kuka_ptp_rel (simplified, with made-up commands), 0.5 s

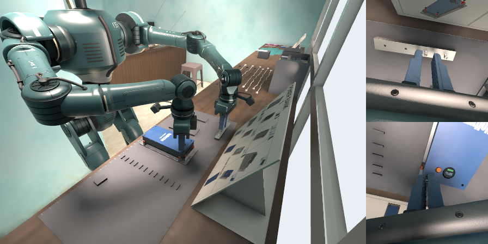R joints 77 21 -84 78 -102 89 -153, 518 -77 72, 0 0 -100, -50 87 0, 5. L joints 86 21 -103 61 -86 76 36, 582 154 45, 0 0 -100, -6 -100 0, 17. Torso joints 431. Base. Camera 754 -465 462, -43 72 -54, 85 52 2

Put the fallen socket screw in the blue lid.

R: PTP_REL {A1 -0.56, A2 -0.23, A3 -0.36, A4 -0.42, A5 -0.42, A6 -0.69, A7 -0.11}
R: GRIP(0.0)
L: GRIP(17.3)
